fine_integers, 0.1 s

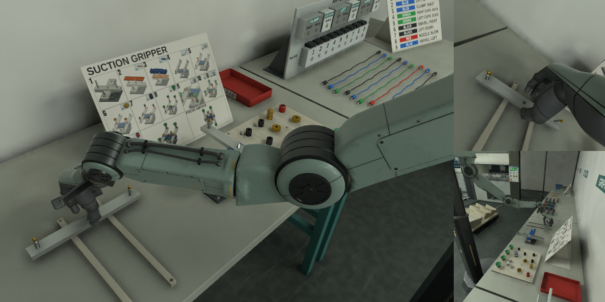R 675 -471 35, 0 0 -100, 41 -91 0, 40, tips 19 27 148, 31 86 150, 8 86 150, -13 48 80. Base. Camera 611 142 669, -32 -71 -62, -93 36 6
67535,-47083,3524,-30676,-6657,-28,4012,1888,2662,14821,3088,8556,14969,807,8612,15010,-1343,4829,7951,0,0,0

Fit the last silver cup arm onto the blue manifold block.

67521,-47096,3318,-30674,-6659,-25,4006,1896,2662,14818,3086,8559,14967,805,8608,15013,-1345,4827,7961,15,1,-7
